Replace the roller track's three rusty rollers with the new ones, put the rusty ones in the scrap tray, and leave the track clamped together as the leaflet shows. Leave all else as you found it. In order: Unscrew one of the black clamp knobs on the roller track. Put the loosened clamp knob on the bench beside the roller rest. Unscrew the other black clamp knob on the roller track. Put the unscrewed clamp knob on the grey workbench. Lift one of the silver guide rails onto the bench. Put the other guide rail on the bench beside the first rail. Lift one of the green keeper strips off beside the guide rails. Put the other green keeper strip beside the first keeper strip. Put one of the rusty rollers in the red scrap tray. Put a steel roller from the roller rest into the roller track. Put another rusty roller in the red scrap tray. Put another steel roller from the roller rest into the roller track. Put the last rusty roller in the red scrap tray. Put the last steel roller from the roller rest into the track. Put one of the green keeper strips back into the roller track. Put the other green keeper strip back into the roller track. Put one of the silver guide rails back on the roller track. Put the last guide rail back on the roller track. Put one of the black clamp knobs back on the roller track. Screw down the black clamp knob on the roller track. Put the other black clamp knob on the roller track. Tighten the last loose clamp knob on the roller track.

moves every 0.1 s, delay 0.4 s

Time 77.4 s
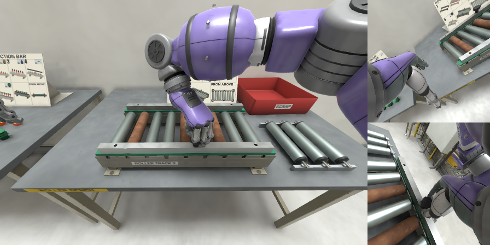C539 R508562311500600500564500423022t515521625i515572626m506543574r490540566e552505295 L403541290500600500500500400096t515512623i521394624m504394625r487393622e375545221 E500539

Rm500500497
Rt501513498i502486497m500500497r500500497
Rm500500497r500500497
Rm500500497
Ri501486497m500500497r500500497
hold
Rt501512497m500500497r500501497
hold
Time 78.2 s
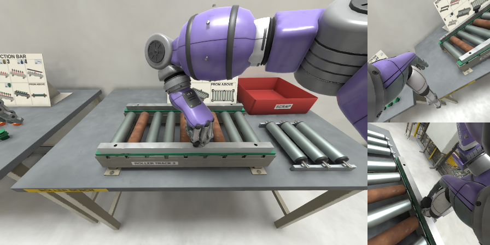C538 R510562311500600500564500423020t515522625i516570626m506544569r490541561e554505295 L404541291500600500501500400096t515512623i521394624m504394625r487393622e376545221 E500539

Rm500500497r500501498
hold
hold
Rm500501499r500501499
hold
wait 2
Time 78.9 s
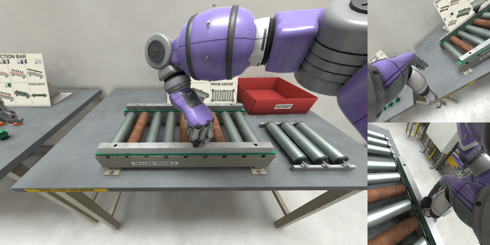C539 R509562311500600500564500423021t515522624i515570626m506544563r490542556e552505295 L403541290500600500500500400096t515512623i521394624m504394625r487393622e375545221 E500539

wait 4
R500500501500493500500
R500500501500477500500
R500500500500465500500
R500500500500461500500
R500500500500461500500
R499500500500460499500
R499500500500462499500
R500500500500461500500
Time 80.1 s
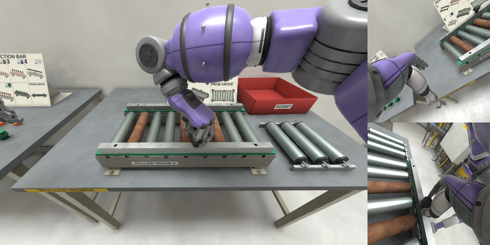C538 R510562311500600500584500446021t516522624i514571626m506544563r490543556e552504295 L404541291500600500501500400096t515512623i521394624m504394625r487393622e376545221 E500539

R500500500500461500500t499512498
R500500500500461500500
R499500500500461500500
R499500500500461500500
R500500500499460500500
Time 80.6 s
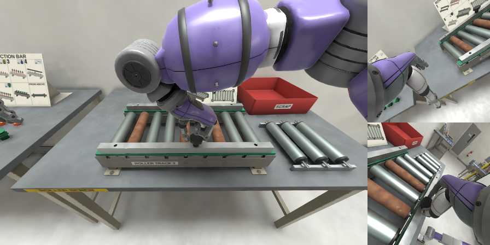C539 R509562311500600501598499518021t516522624i514571626m506544563r490543556e554501293 L403541290500600500500500400096t515512623i521394624m504394625r487393622e375545221 E500539

R500500500499461500500
R500500500500461500500
R500500500500462500500
R500500499500461500500
R500500499500461500500
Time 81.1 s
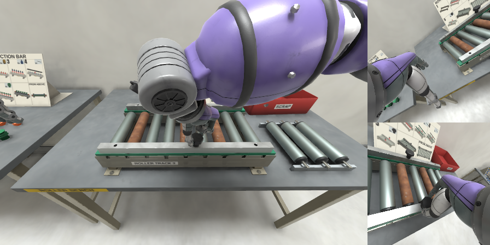C539 R508562311500600500560499580021t515522624i514571626m506544563r490543556e567501291 L403541290500600500500500400096t515512623i521394624m504394625r487393622e374545221 E500539

R500500500500461500500
R500500499500460500500
R500500499500460500500
R500500500500468500500
R500500500500485500500
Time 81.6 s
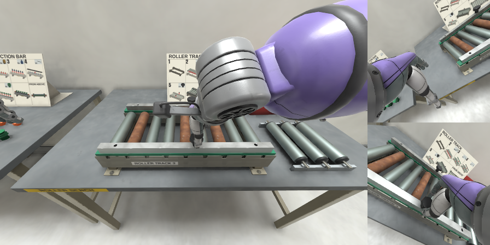C539 R508562311500600501491499600021t515522624i514571626m506544563r490543556e586506284 L403541290500600500500500400096t515512623i521394624m504394625r487393622e374545221 E500539

hold
hold
hold
R500500500500500500500
hold
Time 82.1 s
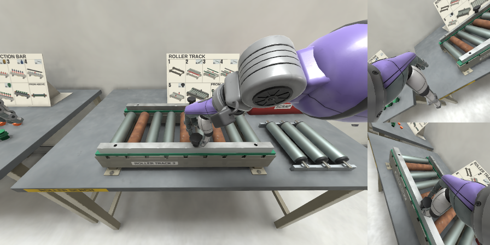C539 R508562311500600501437499577021t515522624i514571626m506544563r490543556e598514278 L403541290500600500500500400096t515512623i521394624m504394625r487393622e374545221 E500539

R500499500
hold
R500498500
hold
R500500500
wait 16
R500500500t500507499i501492499
Rt500501500i500499500
Rt500499500i500501500
Rt500498500i500502500
Rt500498500i500502500
Rt500497500i500502500
Rt500496500i500505500m500499504r500499503
Rt500498500i501504500m500499507r500499505
Rm500499508r500499505
Rm500500506r500499506
Ri500499500m500500504r500499505
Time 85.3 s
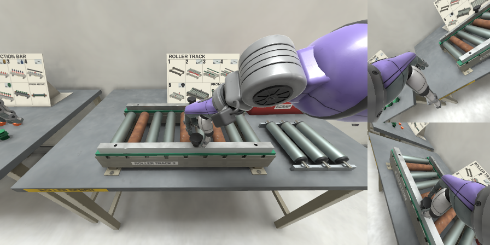C539 R508561311500600501436499577025t515519625i514573626m506544563r490543556e598514278 L403541290500600500500500400096t515512623i521394624m504394625r487393622e375545221 E500539

Rm500500503r500499504
Rr500499503
hold
Rr500500501
hold
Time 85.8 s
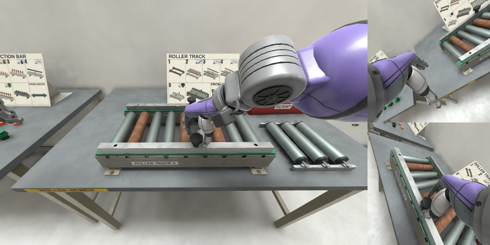C539 R508561311500600501436499577029t515517625i515577626m506543572r490541563e598514278 L403541290500600500500500400096t515512623i521394624m504394625r487393622e375545221 E500539

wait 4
R500500500500506500500
R500500500500518500500
R500500500500527500500
R500500500500531500500
R500500499500530500500
R499500499500530500500
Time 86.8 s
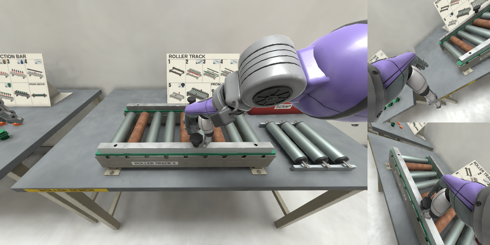C539 R508561311500600501439499579028t515517625i515576626m506543574r490540566e598514278 L403541290500600500500500400096t515512623i521394624m504394625r487393622e375545221 E500539

R499500500500531500500
R500500501500531500500
R500500500500530499500
R500500500500530499500
R500500500500531500500
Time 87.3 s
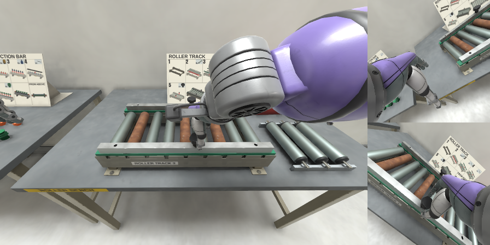C539 R508561311500600501490499599028t515517625i515576626m506543574r490540566e587509285 L403541290500600500500500400096t515512623i521394624m504394625r487393622e374545221 E500539

R500501500500531500500
R500501500500530500500
R499500500500530500500
R499500500500530500500
R500500500500529499500
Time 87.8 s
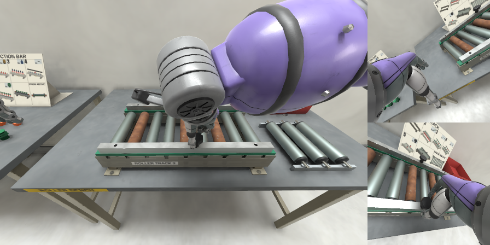C539 R509561311500600500546499589028t515517625i515576626m506543574r490540566e571506291 L403541290500600500500500400096t515512623i521394624m504394625r487393622e375545221 E500539

R500500500500531499500
R500500500500531500500
R500500501500530500500
R500500501500530500500
R500500500500531500500
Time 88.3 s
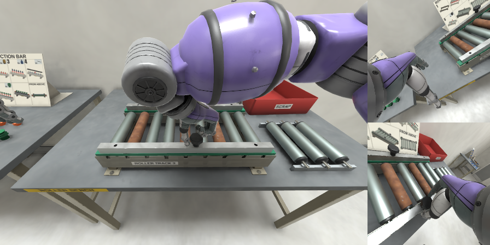C539 R508562311501600500587499549028t515517625i515576626m506543574r490540566e559505294 L403541290500600500500500400096t515512623i521394624m504394625r487393622e375545221 E500539

R500500500500530501500
R500500500500530501500
R500500500500530500500
R500500500500530500500
R500500500500530500500
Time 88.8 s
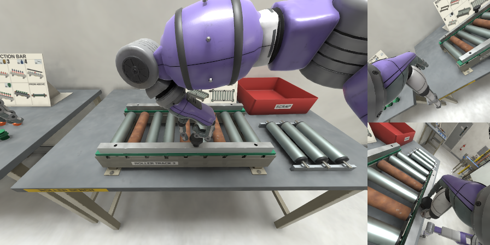C539 R508562311501600500600499492028t515517625i515576626m506543574r490540566e551502293 L403541290500600500500500400096t515512623i521394624m504394625r487393622e375545221 E500539

R500500500500530500500
R500500501500525500500
R501500501500512500500
hold
hold
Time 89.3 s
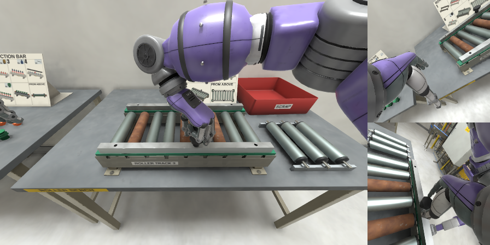C539 R508561311500600500579500439028t515517625i515576626m506543574r490540566e551504294 L403541290500600500500500400096t515512623i521394624m504394625r487393622e375545221 E500539

hold
R500500499
hold
R500500500
hold
hold
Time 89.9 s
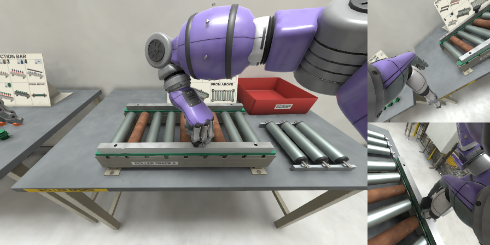C539 R508561311500600500563500423028t515517625i515576626m506543574r490540566e552505294 L403541290500600500500500400096t515512623i521394624m504394625r487393622e375545221 E500539

Rt500503500i500495500
Rt500506500i500493500
Ri500493500
Rt500506499i500497499
Rt500501499i500495499
Rt500506499i501491498m500500499r500500499
Rt501510498i502487497m500500497r500500497
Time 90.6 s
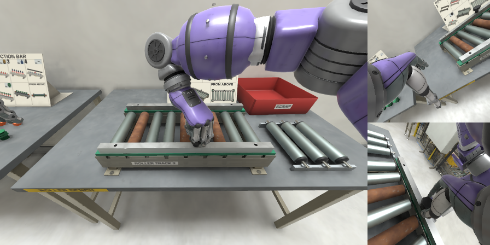C539 R508561311500600500564500423024t515519625i515573626m506543574r490540566e552505294 L403541290500600500500500400096t515512623i521394624m504394625r487393622e375545221 E500539

Rt501512498i502485497
Rm500500497r500500497
Rm500500497r500500497
Rm500500497
Rm500500497r500500497
hold
R500500500m500500497r500501497
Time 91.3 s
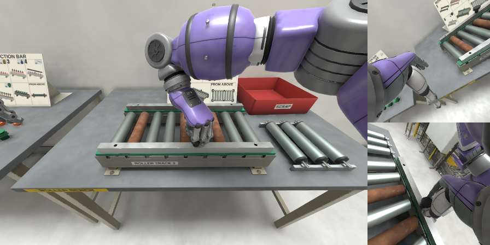C538 R510561311500600500564500423020t515522624i515571626m506543571r490540563e553505295 L404541291500600500501500400096t515512623i521394624m504394625r487393622e376545221 E500539

hold
hold
Rm500501498r500501498
hold
hold
Rm500501499r500501499
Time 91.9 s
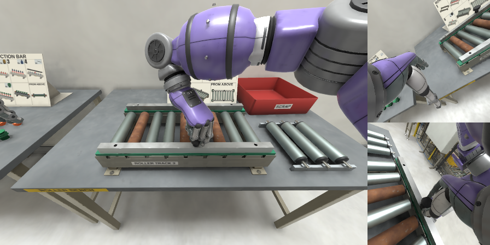C538 R510561311500600500564500423020t515522624i515570626m507543565r490541558e554505295 L404541291500600500501500400096t515512623i521394624m504394625r487393622e376545221 E500539

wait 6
R500500500500493500500
R500500500500477500500
R500500501500465500500
R500500501500461500500
R500500500500461500500
R500500500500461500500
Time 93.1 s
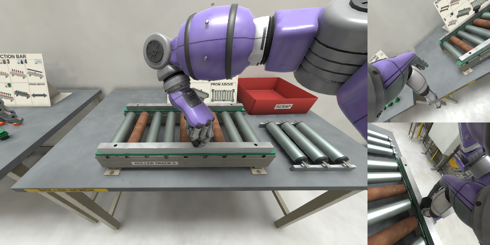C539 R508562310500600500570500429021t515522624i515570626m506545563r490543556e552505294 L403541290500600500500500400096t515512623i521394624m504394625r487393622e374545221 E500539

R500500500500461499500
R500500500500461499500
R499500500500461500500
R500500500500461500500
R500500500500461500500
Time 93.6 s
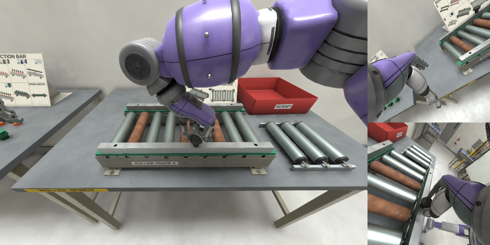C539 R509561311500600500600500495021t516522624i515570626m506545563r490543556e552502293 L403541290500600500500500400096t515512623i521394624m504394625r487393622e375545221 E500539

R499500501500461500500
R499500501500461500500
R500500500500462500500
R500500500500461500500
R500500500499461500500
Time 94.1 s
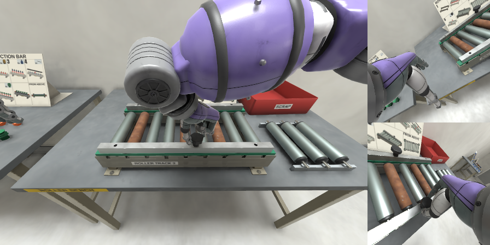C539 R509561311501600500577499564021t516522624i515570626m506545563r490543556e560500292 L403541290500600500500500400096t515512623i521394624m504394625r487393622e375545221 E500539

R500500500499460500500
R500500500500461500500
R500500500500462500500
R500500499500462500500
R500500499500462500500
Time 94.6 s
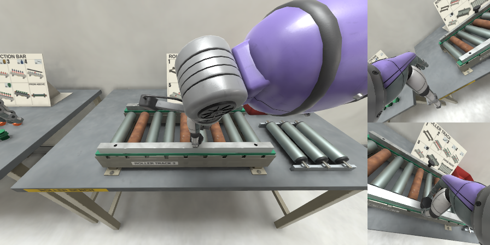C539 R508561311501600500512500599021t515522624i515570626m506545563r490543556e578503287 L403541290500600500500500400096t515512623i521394624m504394625r487393622e375545221 E500539

R500500500500467500500t499512498
R500500500500483500500
hold
hold
hold
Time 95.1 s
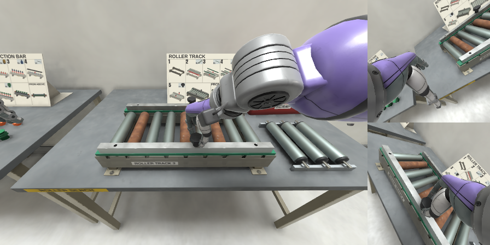C539 R508561311501600501444499583021t516522624i515570626m506545563r490543556e596512279 L403541290500600500500500400096t515512623i521394624m504394625r487393622e375545221 E500539

R500500500500500500500
hold
R500499500
hold
R500498500
hold
R500500500
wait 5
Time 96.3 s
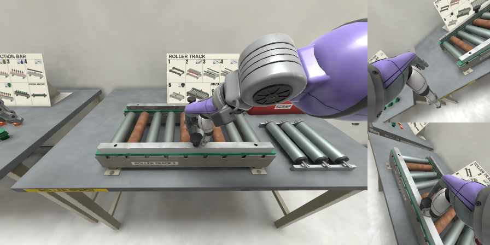C539 R508561311501600501437499577023t515520625i515571626m506545563r490543556e598514278 L403541290500600500500500400096t515512623i521394624m504394625r487393622e375545221 E500539

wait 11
R500500500t501507499i501493499
Rt500501500i500499500
Rt500499500i500501500
Rt500498500i500501500
Rt500498500i500502500
Rt500497500i500503500
Rt500496500i500506500m500499504r500499503
Rt500498500i500504500m500499507r500499505
Rm500498508r500499506
Ri500500499m500500506r500499506
Rm500500504r500499505
Rt500501500m500500503r500499504
hold
hold
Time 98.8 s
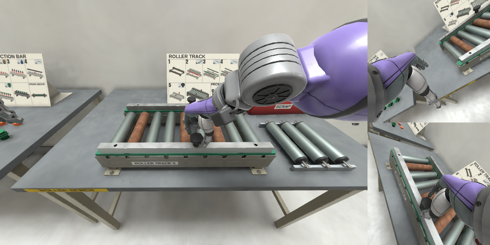C539 R508561311501600501437499577029t515516625i515577626m507544569r490542560e598514278 L403541290500600500500500400096t515512623i521394624m504394625r487393622e375545221 E500539

hold
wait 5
R500500500500506500500
R500500500500518500500
R500500499500527500500
R500500499500530500500
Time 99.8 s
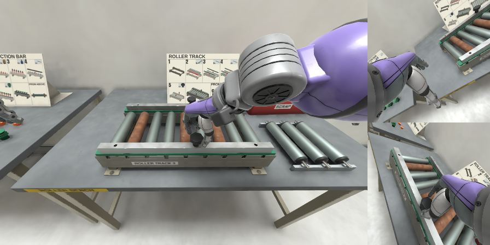C539 R508561311501600501437499577028t515517625i515577625m506543574r490540566e598514278 L403541290500600500500500400096t515512623i521394624m504394625r487393622e375545221 E500539

R499500500500530500500
R499500500500531500500
R500500500500530500500
R500500500500530500500
R500500500500531499500
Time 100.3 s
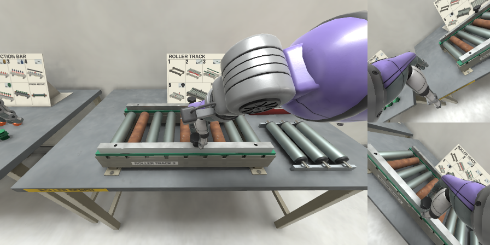C539 R508561311501600501473499596028t515517625i515577625m506543574r490540566e592510282 L403541290500600500500500400096t515512623i521394624m504394625r487393622e375545221 E500539

R500500500500531499500
R499500500500530500500
R500500500500530500500
R500500500500530500500
R499501500500531500500
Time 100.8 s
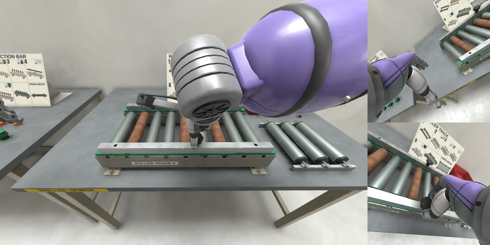C539 R508561311501600500531499595028t515517625i515577625m506543574r490540566e577506289 L403541290500600500500500400096t515512623i521394624m504394625r487393622e374545221 E500539

R499501500500530500500
R500500500500530500500
R501500500500531500500
R500500501500530500500
R500500501500530500500
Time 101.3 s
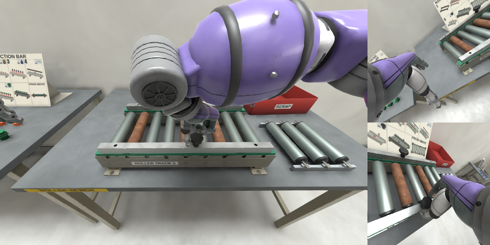C539 R508561311500600500578500563028t515517625i515577625m506543574r490540566e563505293 L403541290500600500500500400096t515512623i521394624m504394625r487393622e375545221 E500539

R500500500500530500500
R500500499500530500500
R500500500500530500500
R501500500500531500500
R500500500500530500500
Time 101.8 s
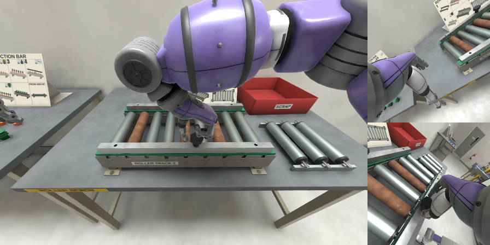C539 R508561311500600500600500509028t515517625i515577625m506543574r490540566e554503293 L403541290500600500500500400096t515512623i521394624m504394625r487393622e375545221 E500539

R500500500500530500500
R500500501500529500500
R501500501500530501500
R500500500500525501500
R500500500500512500500
